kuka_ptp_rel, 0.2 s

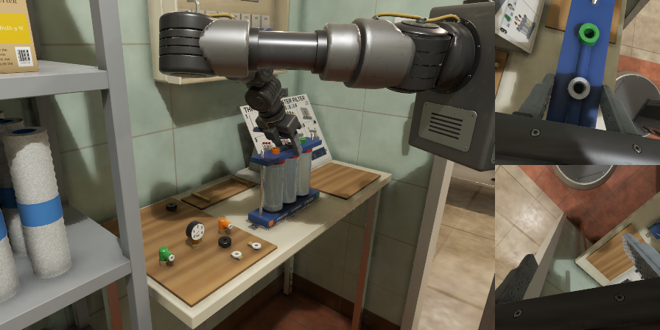R joints 139 24 -85 138 -66 47 -143, 291 -126 423, 0 0 -100, 0 100 0, 110. L joints 102 76 -113 130 -44 -1 -98, 432 309 188, 30 -51 -81, -86 -50 0, 57. Torso joints 755. Base. Camera -445 726 481, 89 -30 -34, -31 -95 1

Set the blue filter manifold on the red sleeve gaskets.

L: PTP_REL {A1 -0.03, A2 -0.19, A3 0.00, A4 -0.12, A5 -0.17, A6 0.03, A7 0.10}
L: GRIP(72.5)
